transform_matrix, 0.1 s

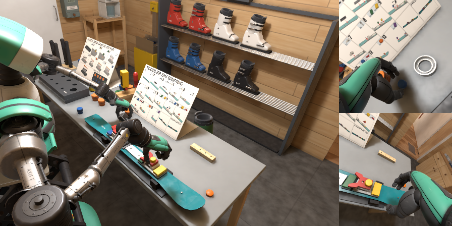R 431 -296 177, 1 0 -100, 100 1 1, 47, tips 15 16 124, 24 78 126, 6 78 125, -10 40 66, -21 39 59. L 494 209 35, 0 1 -100, -100 1 0, 36, tips 15 -22 124, 23 -73 126, 6 -73 126, -10 -40 66, -22 -39 59. Base. Camera 121 -866 817, 45 71 -55, 86 -50 5
right matrix: -0.013 1.000 0.010 0.431 1.000 0.013 0.002 -0.296 0.002 0.010 -1.000 0.177; gripper: 0.047; thumb: 0.015 0.016 0.124; index: 0.024 0.078 0.126; middle: 0.006 0.078 0.125; ring: -0.010 0.040 0.066; little: -0.021 0.039 0.059
left matrix: -0.008 -1.000 0.000 0.494 -1.000 0.008 0.011 0.209 -0.011 0.000 -1.000 0.035; gripper: 0.036; thumb: 0.015 -0.022 0.124; index: 0.023 -0.073 0.126; middle: 0.006 -0.073 0.126; ring: -0.010 -0.040 0.066; little: -0.022 -0.039 0.059
base: 0.000 0.000 0.000

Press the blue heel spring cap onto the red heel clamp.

right index: 0.023 0.077 0.126
left matrix: -0.011 -1.000 -0.001 0.493 -1.000 0.011 0.010 0.208 -0.010 0.001 -1.000 0.031; thumb: 0.015 -0.021 0.124; ring: -0.010 -0.040 0.065; little: -0.021 -0.039 0.059
